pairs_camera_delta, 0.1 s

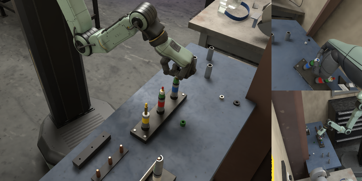R 153 -46 958, 3 75 67, 93 22 -30, 4, tips 22 39 128, 25 69 130, 8 54 76, -13 51 67. Base. Camera 767, 0 -71 -70

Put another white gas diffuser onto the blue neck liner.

position x=+0 y=+0 z=+3 grip=-4 thumb thumb_x=+1 thumb_y=+4 thumb_z=-2 index index_x=+1 index_y=-5 index_z=-2 middle middle_x=+0 middle_y=+0 middle_z=+0 ring ring_x=+0 ring_y=+0 ring_z=+0 | base forward=+0 left=+0 turn_left=+0.0
